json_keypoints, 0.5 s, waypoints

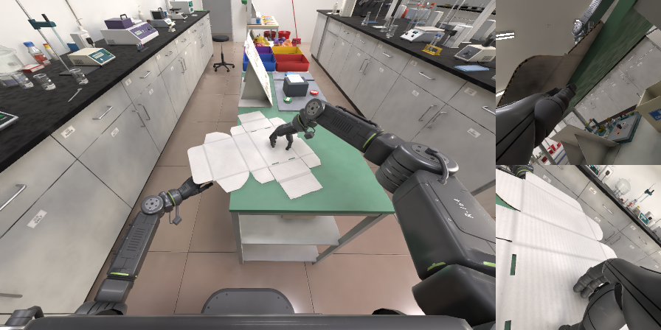R 644 -135 815, 1 0 -100, 36 93 0, 44, tips 12 11 104, 18 67 105, 3 68 105, -10 69 102, -23 69 92. L 513 168 699, 46 -50 -73, -49 54 -68, 25, tips 46 -87 63, 22 -120 81, 3 -129 86, -14 -119 85, -33 -103 71. Base. Head 0 48. Camera 130 0 1273, 67 0 -74, 0 -100 0
{"right": {"points": [643.4, -135.5, 935.0, 632.4, -165.0, 814.9, 655.6, -105.6, 815.1], "thumb": [11.5, 11.1, 104.5], "index": [17.7, 67.0, 105.4], "middle": [3.1, 67.8, 105.2], "ring": [-10.4, 68.6, 102.2], "little": [-22.7, 69.4, 91.9]}, "left": {"points": [458.0, 228.1, 786.8, 502.1, 179.9, 683.6, 524.4, 155.6, 714.4], "thumb": [46.2, -86.8, 62.9], "index": [22.2, -120.2, 81.3], "middle": [3.1, -128.7, 85.7], "ring": [-14.2, -119.0, 85.4], "little": [-33.5, -102.9, 71.4]}, "base": [0.0, 0.0, 0.000], "head": [-0.001, 0.839]}

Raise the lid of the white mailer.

{"right": {"points": [644.0, -135.3, 929.1, 632.5, -165.9, 809.3, 655.8, -106.0, 808.9], "thumb": [14.8, 11.1, 104.4], "index": [17.7, 69.0, 105.4], "middle": [3.1, 67.7, 106.1], "ring": [-10.4, 68.4, 102.2]}, "left": {"points": [463.1, 222.1, 786.8, 507.5, 174.1, 683.6, 529.8, 149.9, 714.4], "thumb": [47.0, -86.8, 63.0], "middle": [3.2, -128.8, 85.6], "ring": [-14.4, -121.3, 82.0], "little": [-33.4, -102.5, 71.8]}, "base": [0.1, 0.0, 0.000], "head": [-0.003, 0.839]}
